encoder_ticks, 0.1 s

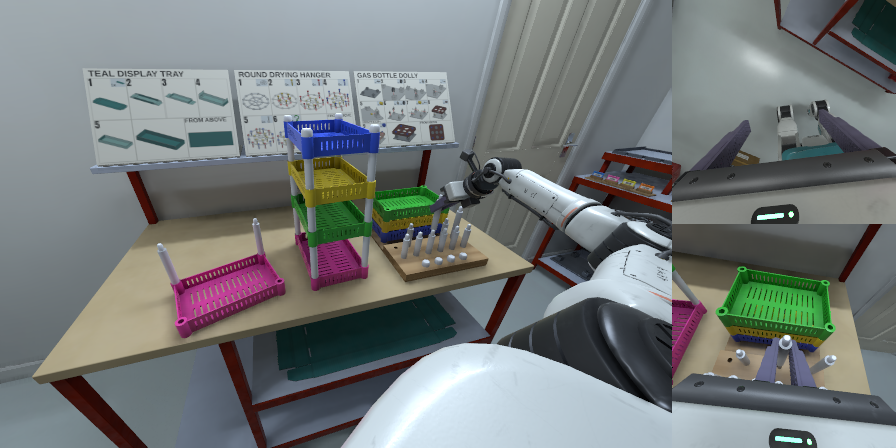R joints 114 110 -103 68 -95 51 -8, 335 -857 165, 58 -40 -70, -57 -82 0, 18. L joints 101 36 -71 130 -66 103 -82, 281 117 232, 0 0 -100, 0 -100 0, 128. Torso joints 355. Base. Head -51 30. Camera 127 -70 529, 55 -67 -50, -77 -63 0
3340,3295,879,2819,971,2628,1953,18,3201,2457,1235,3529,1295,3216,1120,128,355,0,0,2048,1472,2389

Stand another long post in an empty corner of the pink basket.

3333,3322,916,2911,930,2659,2003,0,3201,2457,1235,3529,1294,3215,1120,128,355,0,0,2048,1472,2389
